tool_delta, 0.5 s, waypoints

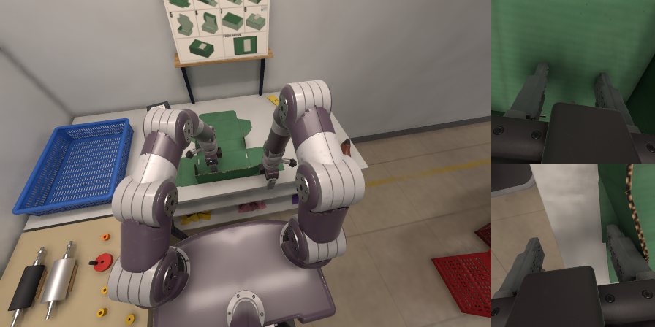R 100 726 386, 0 100 -1, -17 1 99, 78. L -153 735 463, 0 100 0, 17 0 -98, 58. Base. Head -11 57. Camera 750, 0 84 54, 100 0 0

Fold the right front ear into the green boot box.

R540546500500500501501 L500501511499500500501 B499500500
